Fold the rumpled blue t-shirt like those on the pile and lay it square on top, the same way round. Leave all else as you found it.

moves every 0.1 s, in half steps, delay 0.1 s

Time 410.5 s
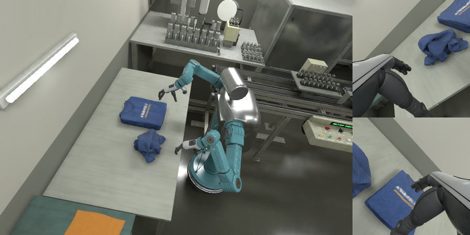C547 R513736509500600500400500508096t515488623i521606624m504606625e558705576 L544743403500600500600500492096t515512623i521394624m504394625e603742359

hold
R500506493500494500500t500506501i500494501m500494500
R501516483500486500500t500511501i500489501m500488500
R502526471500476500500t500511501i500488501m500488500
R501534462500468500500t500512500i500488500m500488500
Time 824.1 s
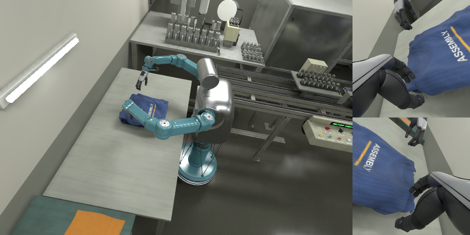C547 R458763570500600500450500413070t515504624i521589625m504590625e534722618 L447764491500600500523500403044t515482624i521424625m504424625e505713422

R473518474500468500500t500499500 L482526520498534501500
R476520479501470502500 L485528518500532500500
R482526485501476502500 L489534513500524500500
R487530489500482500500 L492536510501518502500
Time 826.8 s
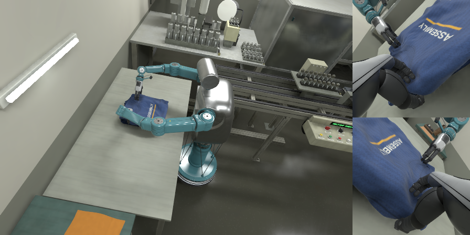C547 R454783564500600500478500402069t515505624i521589625m504589625e525732603 L445783496500600501492501400041t515481624i521425625m504425625e500727436

R499502494t500505500i500495500m500495500 L502502503t500496500i500505500m500505500
R499500494t500505500i500495500m500495500 Lt500496500i500506500m500505500
R500500496t500505500i500495500m500495500 L500502504i500505500m500505500
R500500496t500504500i500495500m500495500 Lt500496500i500506500m500505500
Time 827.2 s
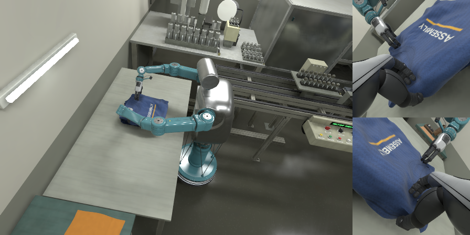C547 R454783563500600500478500402057t515511624i521584625m504583625e524732602 L445783497500600500492500400030t515476624i521431626m504431625e499727437

R499500494t500504500i500495500m500495500 L500504504t500496500i500506500m500505500
R499500494t500504500i500495500m500495500 L500504504t500496500i500506500m500505500
R499500494t500504500i500495500m500495500 L500502504t500496500i500506500m500505500
Rt500504500i500495500m500495500 L501502502t500496500i500507500m500505500
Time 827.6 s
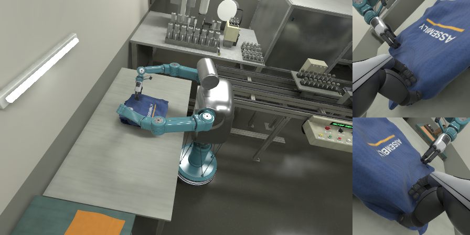C547 R454783562500600500478500402047t515516624i521579625m504577625e524732601 L445783498500600500492500400020t516472624i521437626m504437625e499727437

R499500494t500504500i500495500m500495500 L501502502t499496500i500507500m500505500
R499500494t500504500i500495500m500495500 L499502503t499496500i500507499m500505500
R499498494t500504500i500495500m500495500 L500500504t500496500i500508499m500505500
R498498497t500504500i500495500m500495500 L500500504t500495500i500507499m500505500
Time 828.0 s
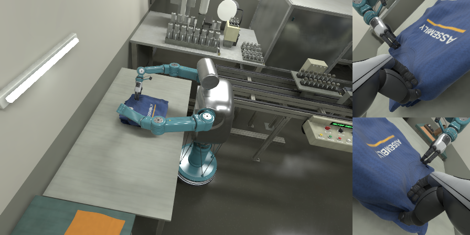C547 R453783560500600500478500402037t515520624i521574625m504571625e524732601 L445783499500600500492500400009t515467624i521445626m504442626e499726438

R500498496t500504500i500495500m500495500 Lt500495500i500506499m500506500
R499498494t500504500i500495500m500495500 L499500503t500495500i500506499m500506500
R499498494t500504500i500495500m500495500 Lt500494500m500506500
R499498494t500504500i500495500m500495500 Lt500492499m500507499
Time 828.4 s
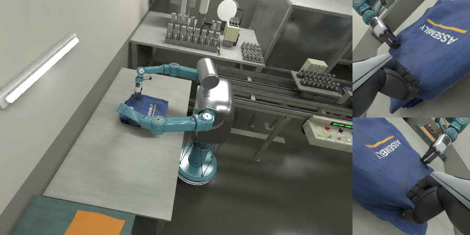C547 R453782559500600500478500402027t516524624i521568626m504565625e524732600 L445783500500600500492500400002t515465625i521450626m504447627e499726438

R499498494t500505500i500494500m500495500 L500500500t501485495i499508497m501506497
R499496494t499505500i500494500m500495500 Lt502473490i498515493m501510494
R499496494t499505500i500494500m500495500 Lt504465484i497521489m501512492
R499498494t500505500i500494500m500495500
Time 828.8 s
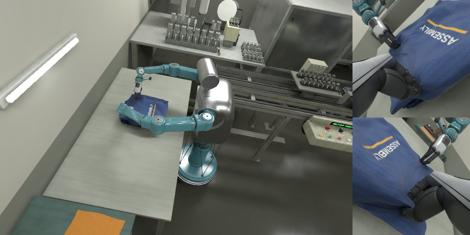C547 R453782558500600500478500402016t515529625i521562626m504559625e523731600 L445783500500600499492499400000t515465626i522451625m504450626e499726438

R499500494t500505500i500494500m500495500 Lm502511494
R500500496t500506500i500493500m500495500
R500500496t500506500i500493500m500495500
Rt500506500i500492499m500494500
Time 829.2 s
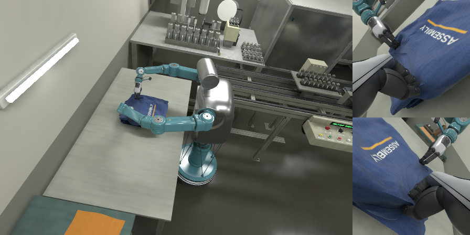C547 R453781557500600500478500402005t515534625i521555626m504553626e523731599 L445783500500600499492499400000t515464626i522451625m508451626e499726438

Rt500507499i500492498m500494499
Rt500505499i500495499m500498499
Rt501517495i499489496m500494497
Rt502528489i498483492m500490494
Rt504535485i497478490m501487493
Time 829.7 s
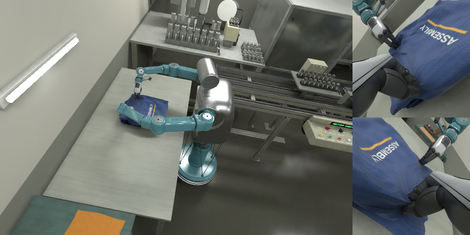C547 R453781557500600500478500402001t515535626i522550626m504552627e523731599 L445783500500600499492499400000t515464626i522451625m508451626e499726438

hold
hold
hold
hold
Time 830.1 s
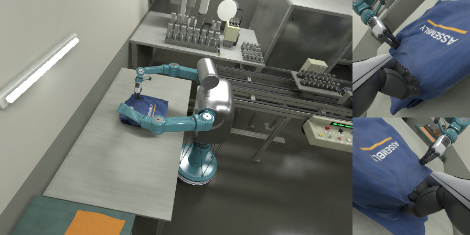C547 R453781557500600500478500402000t515535626i521550625m507552627e523731599 L445783500500600499492499400000t515464626i522451625m508451626e499726438

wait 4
R500496500 L500494500501500502500
R500490500499500503500 L499488503502500503500
R499484498499500505500 L498480504505498504500
R497482499497500506500 L496478505506498506500
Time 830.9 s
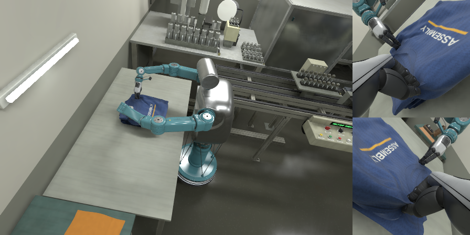C547 R453780557498600500478499402000t515535626i521550625m507552627e523731600 L445780500498600501492501400000t515464626i522451625m508451626e499725437

R496480498497500506500 L496476505506500506500
R495482499497500506500 L495478508506500506500e502486492
R493484500495500508500 L492478507506500506500
R492484498495500508500 L491480508507500508500
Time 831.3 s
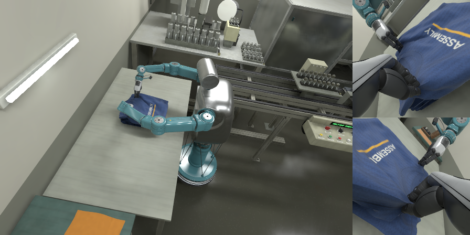C547 R451776556493600497478495402000t515535626i521550625m507552627e524730602 L444776502494600505492505400000t515464626i522451625m508451626e500723435

R489486497495500508500 L490482511509500507500
R486486496495500508500 L489484513509498507500
R486488496495502508500 L488486514506498506500
R486490496497502506500 L488488512505500504500
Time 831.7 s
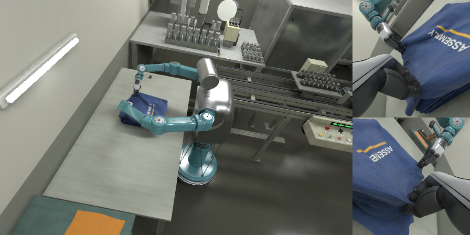C547 R448773555487599494478491403000t515535626i521550625m507552627e524730603 L441772504489599510493510401000t515464626i522451625m508451626e500723435

R489494497497500506500 L490490511505500504500
R492496498 L492494507
R496498500
L499498503501500502500
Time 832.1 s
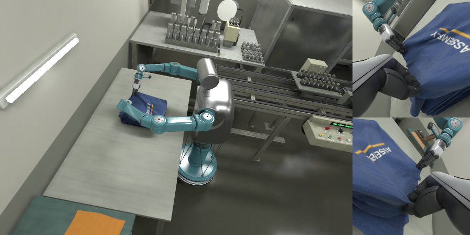C547 R447772555484598492478489403000t515535626i521550625m507552627e524730602 L440770506487598512493512401000t515464626i522451625m508451626e499723437

hold
L500500500
hold
L500502500
R503502501 L504506500499500498500
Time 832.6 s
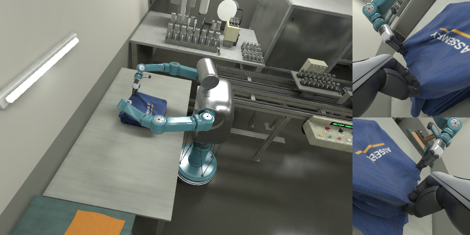C547 R447772555484598492478489403000t515535626i521550625m507552627e524730602 L440770506487598513492512401000t515464626i522451625m508451626e499723436

R505504504 L510510501498500497500
R506506506499500498500 L515516502497500495500
R507508508498500497500 L518518503494502494500
R507508508 L519520500493502492500
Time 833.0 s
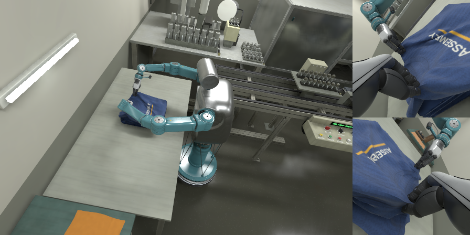C547 R448773556485599492478489403000t515535626i521550625m507552627e525731603 L443773507490599511492510401000t515464626i522451625m508451626e500724436

R507508508498500497500 L519522500495502491500
R507508508 L516524500498500492500
R507508508501500497500 L514522496498500492500
R506506506 L512522493498500492500
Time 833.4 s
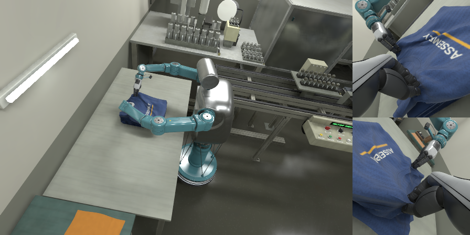C547 R449775558487599491478489403000t515535626i521550625m507552627e526732605 L446778506496600508492507401000t515464626i522451625m508451626e500725436

R506506503501500497500 L511520491498500492500
R504506502 L508516493499500494500
R502504503e502494503 L504512495500500496500e500500500
hold
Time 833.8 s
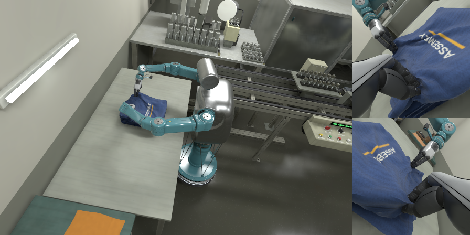C547 R450776558489599492478489403000t515535626i521550625m507552627e526732605 L448781505500600507493507400000t515464625i522451625m508451626e500727436

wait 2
R500500500
L502502499i496521490
Lt503473489i497515493m497507496
Lt501489495i499500498m496496498
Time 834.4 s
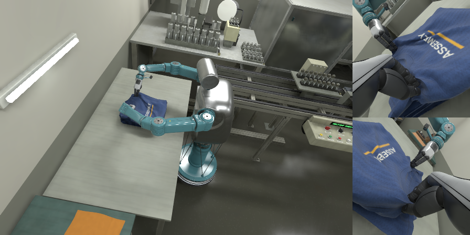C547 R450776559489599491478489403000t515535626i521550625m507552627e526731605 L448782505500600507493507400000t515465626i522451625m508451626e500726436

Lt500503498i499490500m498488500
Lt500507499i500485500m498488500
Lt500510500i499485500m499487500
Lt500509501i499488500m498490500
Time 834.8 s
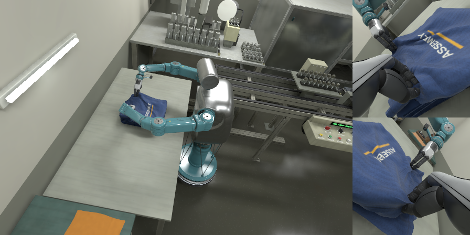C547 R450776559489599491478489403000t515535626i521550625m507552627e526731605 L449782505500600507493507400015t515468624i522438625m504438625e500726436

Lt500506501i498492500m500496501
Lm500501501
Lt501497500i500499500m501500500
Lt501489498i501506499m500501499
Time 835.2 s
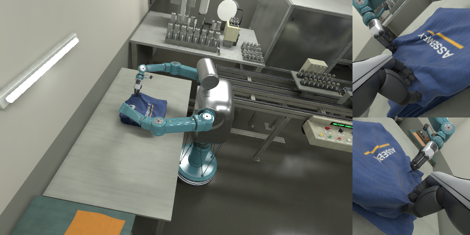C547 R450776559489599491478489403000t515535626i521550625m507552627e526731605 L449782505500600507493507400024t515472624i520431625m504435625e500726436

Lt502483495i501511498m500503498
Lt502483494i500511497m500504498
Lt501490497i500507499
Lt500497500i500502500m500501500
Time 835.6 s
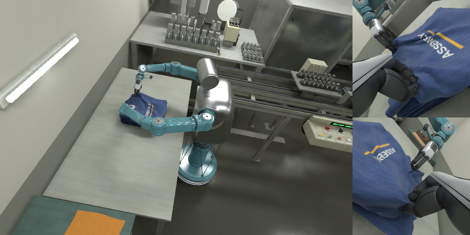C547 R450776559489599491478489403000t515535626i521550625m507552627e526731605 L448782505500600507493507400003t517456620i521440623m504437623e500726436

Lt500501501i500500501
Lt499503501i500499500m500500501
Lt499504502i500499501
Lt499504502i500498501
Lt500504502
hold
Lt500502501m500500501
hold
Lt500502500i500499500
Lt500501500
hold
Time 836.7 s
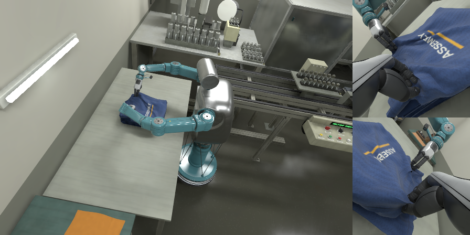C547 R450776559489599491478489403000t515535626i521550625m507552627e526731605 L448782505500600507493507400011t515464624i521438625m504438625e500726436

hold
L498494501t500503501i500498501m500499500
L498486501t500510501i500493501m500494500
L498478504t500515500i500489500m500489500
L499474505500502500500t500514500i500490500m500490500
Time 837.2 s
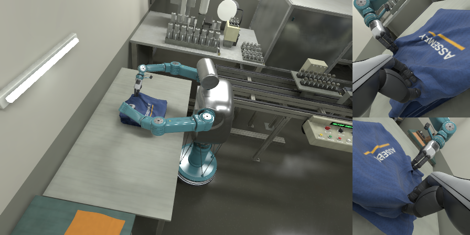C547 R450776559489599491478489403000t515535626i521550625m507552627e526731605 L448779505500600507493507400025t515472625i521432625m504432625e500725436

L498474508
L496476514
L495480519
L496484521
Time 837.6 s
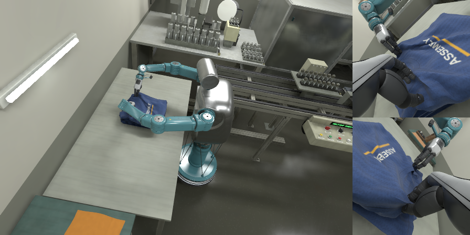C547 R450776559489599491478489403000t515535626i521550625m507552627e526731605 L448774508501600507492507401039t515480624i521426625m504426625e499723439

L495490519
L496492516
hold
L500498504
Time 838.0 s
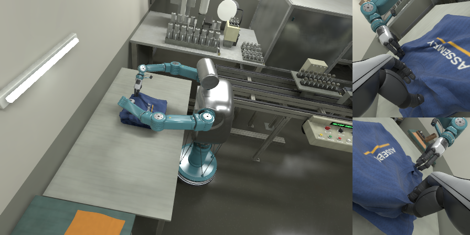C547 R450776559489599491478489403000t515535626i521550625m507552627e526731605 L447772511501600507492507401039t515480624i521426625m504426625e498723442

hold
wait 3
L499496487509496499500t500498500i500501500
L497492476517492501500t500493499i500504499m500502499
L497492464526488501500t500498500i500502500m500502500e515512431
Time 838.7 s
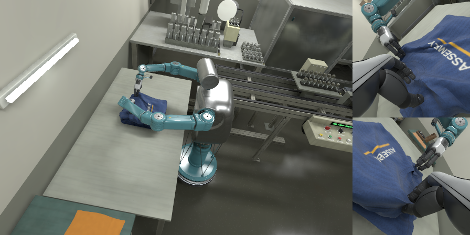C547 R450776559489599491478489403000t515535626i521550625m507552627e526731605 L447772510500599511494511401038t515480624i521426625m504426625e499724437

L500490461531484501500t500495500i500503500
L501492458532484499500t501490498i500506499m500503500
L500496461532484499500t500499500i500501500m500501500
L498498462533484501500t500504500i500498500
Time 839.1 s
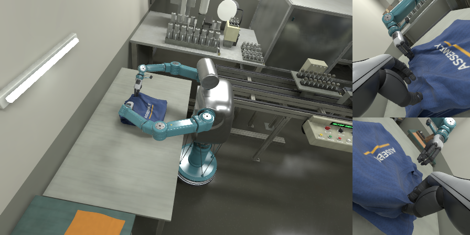C547 R450776559488599491478489403000t515535626i521550625m507552627e526731605 L446770502498595532504532405026t516471623i521432625m504429625e504729422

L500500465532484502500t499507501
L502504468533486504500e536554451
L503506470532486507500e540564458
L503510470533486508500e541568464
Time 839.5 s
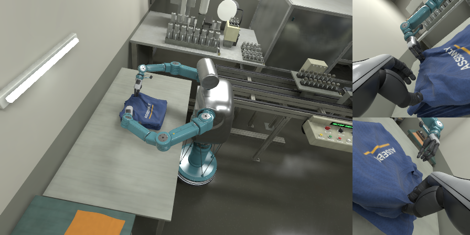C547 R450776559489599491478489403000t515535626i521550625m507552627e526731605 L446769496491584553513554417033t515477624i521429625m504429625e512740411

L506514471531486509500e544570472
L508518474531488509500e544572481
R500500500 L506520475533486508500e546574491
L508524479533486508500e547578500
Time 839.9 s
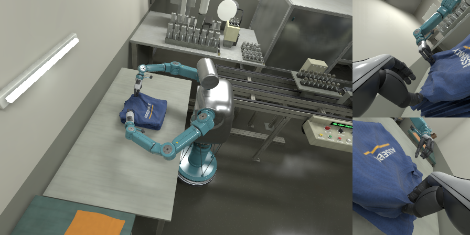C547 R450776559489599491478489403000t515535626i521550625m507552627e526731605 L447772490479569569517572433034t515477624i521429625m504429625e521755406

L509528481531486509500e547578509
L509528483529488510500e544576520
L508526486527490507500e540568528
L506522490522492506500e531554526
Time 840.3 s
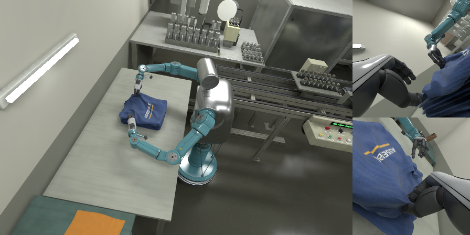C547 R450776559489599491478489403000t515535626i521550625m507552627e526731605 L448776487468550580517586452034t515477624i521429625m504429625e531770409

L503516494515494505500e522538522
L502510496508496502500
L502504499
hold
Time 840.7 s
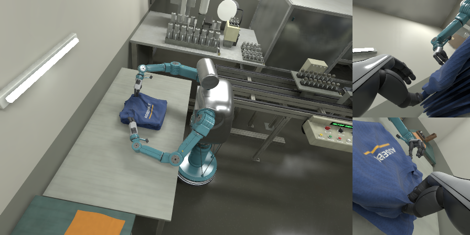C547 R450776559489599491478489403000t515535626i521550625m507552627e526731605 L449779485464542583517591462034t515477624i521429625m504429625e534775412

hold
hold
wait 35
L484502505501508502500
L470504508504516502500e453496551
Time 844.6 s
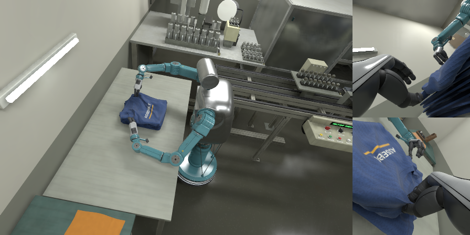C547 R450776559489599491478489403000t515535626i521550626m507552627e526731605 L449779485464542584517591462034t515477624i521429625m504429625e532775414

L463504515505522501500e434488574
L465506523505526501500e424474584
L481502530503522501500e442476571
L495502535500512500500e473490549
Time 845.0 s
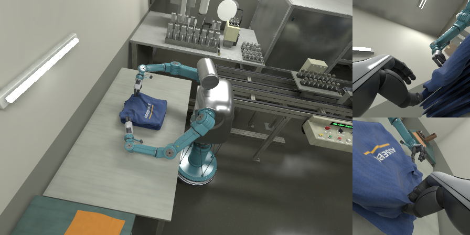C547 R450776559489599492478489403000t515535626i521550626m507552627e526731605 L442780490478538590508593463034t515477624i521429625m504429625e519771430

L502502534500504500500e495502526
L504502535
L504502530
L502500522
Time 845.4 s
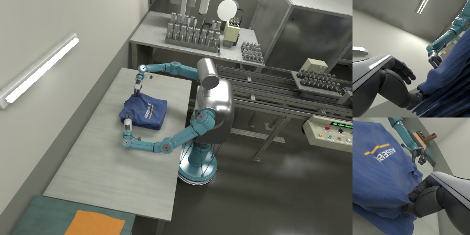C547 R450776559489599491478489403000t515535626i521550626m507552627e526731605 L443780497482538591507593463034t515477624i521429625m504429625e518772434

L503500512
L500500504
L500500500
hold
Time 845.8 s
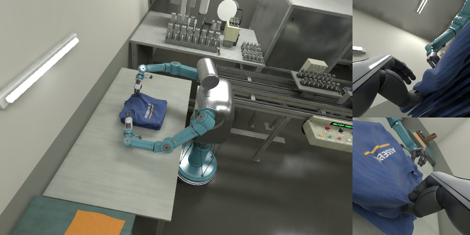C547 R450776559489599491478489403000t515535626i521550626m507552627e526731605 L443780499481538591507593463034t515477624i521429625m504429625e518773435

hold
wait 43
L500500500497500499500t500495500i500503500m500504500
L500500500495500499500i500504500
L501502502492500498500t500495500m500504500
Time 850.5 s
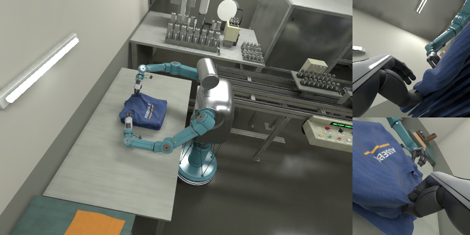C547 R450776559489599491478489403000t515535626i521550626m507552627e526731605 L443780499481539590508592461028t515474624i521431625m504432625e519773434

L502502503492500498500t500496500i500504500m500504500
L502500503489500497500t500496500m500504500
L502500503489500497500i500504500m500504500
L500500504490500499500t500496500i500504500m500504500
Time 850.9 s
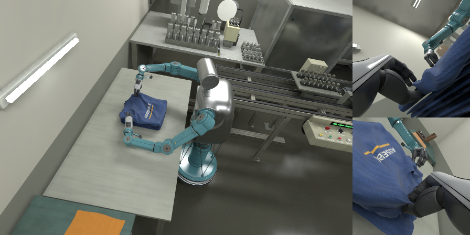C547 R450776559489599491478489403000t515535626i521550626m507552627e526731605 L443780500482546587509589455019t515470624i521435625m504436625e519772431

L500500504490500499500i500504500m500504500
L500498504492500498500t500496500i500504500m500505500
L500498504492500498500t500496500i500504500m500505500
L500494504t500496500i500504500m500505500
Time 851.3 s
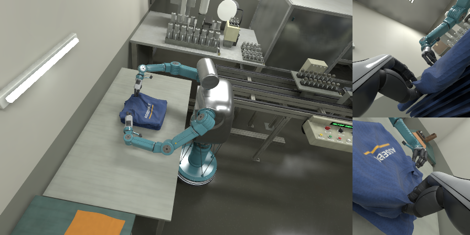C547 R450776559489599491478489403000t515535626i521550626m507552627e526731605 L443781501483552584510585449010t515466624i521440625m504442625e519771430

L500492504497500499500t500496500i500504500m500505500
Lt500496500i500504500m500505500
Lt500496500i500505500m500505500
Lt500495500i500505500m500505500
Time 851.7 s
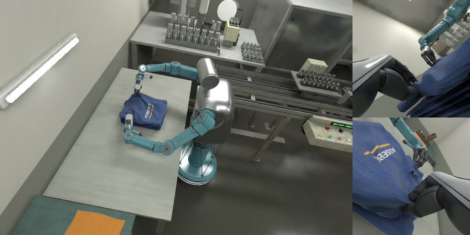C547 R450776559489599491478489403000t515535626i521550626m507552627e526731605 L443780501483553583511585448001t515462625i521444626m504448625e519771429

Lt500495500i500505500m500505500
Lt500494500i500506499m500504500
Lt500493499i500507498
Lm500501499
